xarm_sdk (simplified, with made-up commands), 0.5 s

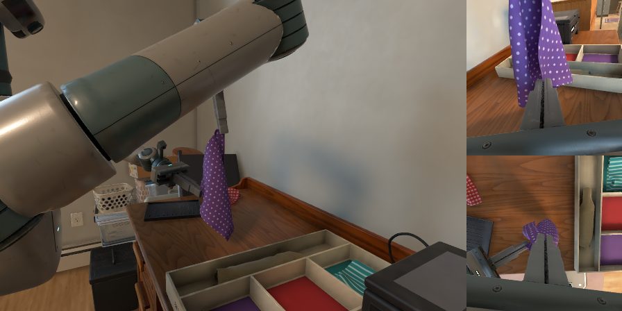R 541 91 356, 16 -4 -99, -24 -97 0, 2. L 495 153 157, 35 -90 -27, -93 -36 0, 2. Base. Camera 158 -584 423, 52 84 -18, 85 -52 2
right.set_servo_cartesian([541.1, 90.9, 355.7, 180.0, -9.8, -14.0])
right.set_gripper_position(12)
left.set_servo_cartesian([495.2, 152.7, 157.0, -179.5, -74.4, -69.3])
left.set_gripper_position(13)
base.move(0.0, 0.0, 0.0)

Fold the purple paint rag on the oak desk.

right.set_servo_cartesian([520.9, 70.8, 341.7, 180.0, -6.9, -32.5])
right.set_gripper_position(0)
left.set_servo_cartesian([478.1, 198.2, 178.0, -179.8, -55.9, -74.9])
left.set_gripper_position(0)
